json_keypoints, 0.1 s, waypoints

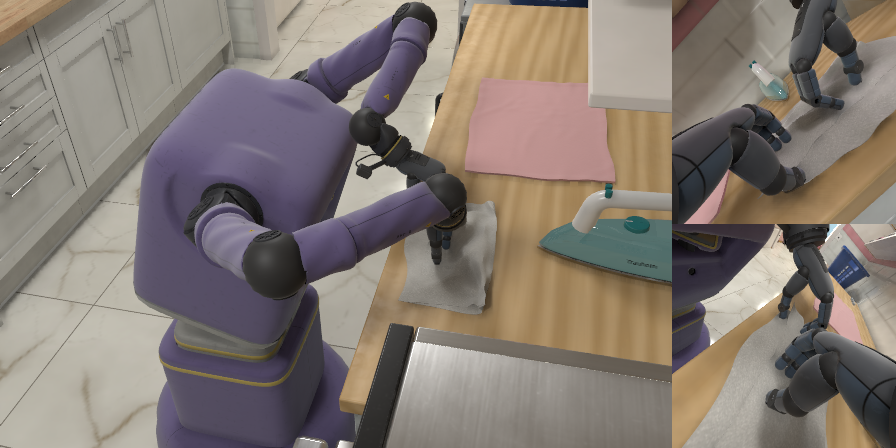R 522 -165 917, 0 -5 -100, 0 100 -5, 28, tips 17 18 106, 26 62 106, 7 62 106. L 495 -46 922, 26 -3 -97, -96 11 -26, 37, tips 19 -15 106, 26 -67 106, 7 -67 106. Camera 656 -1144 1730, -25 76 -61, 96 27 -6
{"right": {"points": [521.2, -159.0, 1036.5, 521.5, -188.7, 917.8, 521.6, -140.7, 915.5], "thumb": [16.9, 18.2, 105.8], "index": [26.3, 61.9, 106.4], "middle": [7.2, 61.9, 106.4]}, "left": {"points": [464.1, -42.9, 1037.8, 467.7, -42.7, 914.6, 522.3, -49.1, 929.3], "thumb": [19.5, -14.7, 105.5], "index": [26.3, -67.3, 106.1], "middle": [7.2, -67.3, 106.1]}}

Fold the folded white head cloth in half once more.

{"right": {"points": [521.3, -159.0, 1035.4, 521.6, -189.3, 916.8, 521.6, -140.9, 914.3], "thumb": [16.3, 17.7, 105.8], "index": [26.3, 62.9, 106.5], "middle": [7.2, 62.9, 106.5]}, "left": {"points": [461.9, -33.8, 1034.5, 463.1, -32.6, 910.5, 522.8, -39.7, 926.7], "thumb": [14.5, -8.7, 105.4], "index": [26.3, -66.4, 106.0], "middle": [7.2, -66.4, 106.0]}}
